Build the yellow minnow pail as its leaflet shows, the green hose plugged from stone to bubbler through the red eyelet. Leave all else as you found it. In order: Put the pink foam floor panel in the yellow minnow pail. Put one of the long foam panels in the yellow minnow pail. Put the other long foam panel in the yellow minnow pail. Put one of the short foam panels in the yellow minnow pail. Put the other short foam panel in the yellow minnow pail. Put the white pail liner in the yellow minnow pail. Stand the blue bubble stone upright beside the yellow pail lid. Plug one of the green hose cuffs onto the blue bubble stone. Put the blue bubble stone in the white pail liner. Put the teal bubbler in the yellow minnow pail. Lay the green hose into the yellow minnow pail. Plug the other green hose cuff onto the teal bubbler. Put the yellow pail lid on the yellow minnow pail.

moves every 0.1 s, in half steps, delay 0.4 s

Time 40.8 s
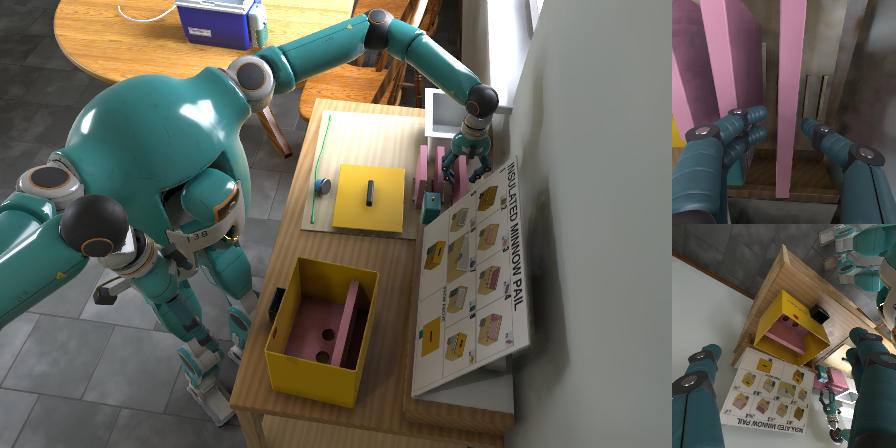C550 R449680360528595514454500589126t500425646i512574647m488574647e371665339 L581751496500600500599500489034t500526645i512475647m488475647e525678543

Lt500488500i500513500m500512500
Lt500488500m500512500
Lt500497499i500504499m500503499
Lt500490496i500509496m500507497
Lt500482491i500515493m500513494
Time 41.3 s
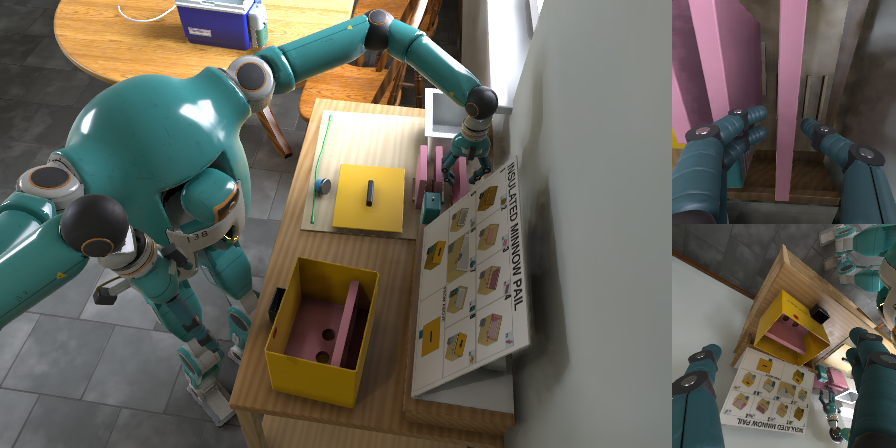C550 R449680360528595514454500589126t500425646i512574647m488574647e371665339 L581752496500600500599500489032t500525645i512476647m488476647e525678543

Lt500480491i500516493m500515494
Lt500479490i500517493m500516494
Li500518492m500517493
hold
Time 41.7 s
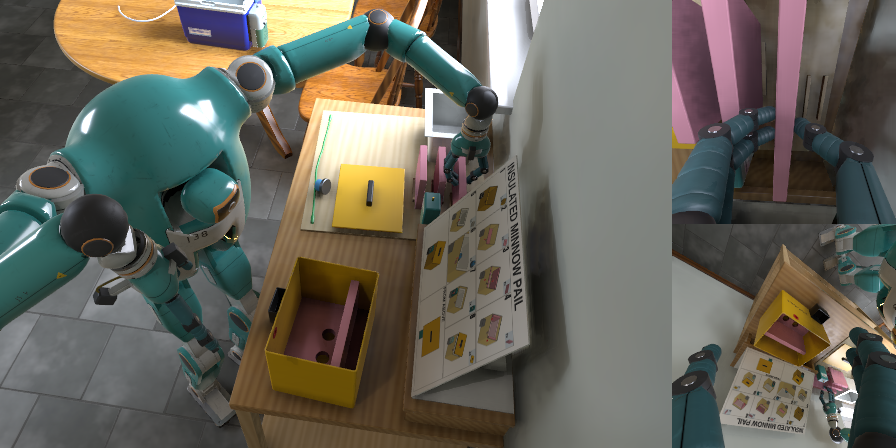C550 R449680360528595514454500589126t500425646i512574647m488574647e371665339 L581752496500600500599500489015t500517645i512485647m488484646e525678543

hold
L500480500
L499456502
L500426500
L500406500e492468501
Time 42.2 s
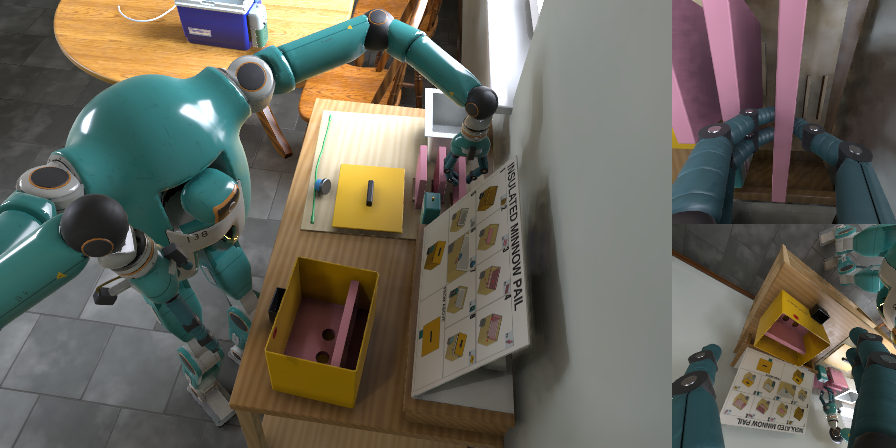C550 R449680360528595514454500589126t500425646i512574647m488574647e371665339 L581752496500600500599500489012t500515644i512486646m488486646e525678543

L500394500
L496394499
L475416493i500517493m500516494
L451430488
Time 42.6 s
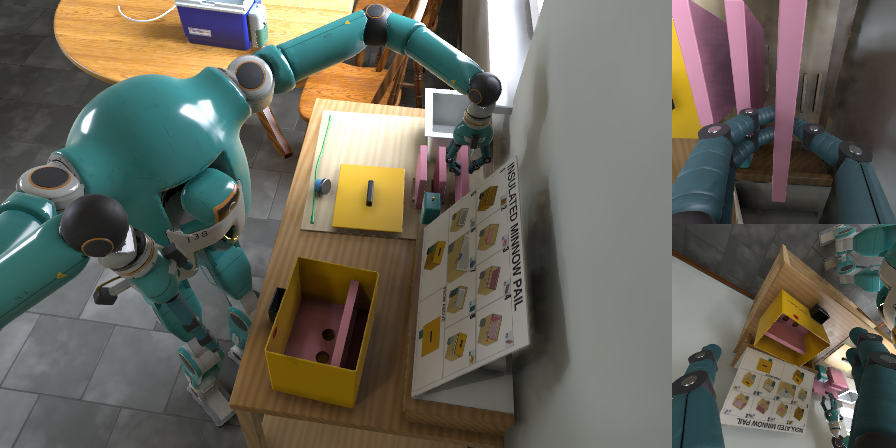C550 R449680360528595514454500589126t500425646i512574647m488574647e371665339 L581740496500600500599500489012t500515644i512486646m488486646e524676544

L423452482
L405470476
L400478469
L402482463
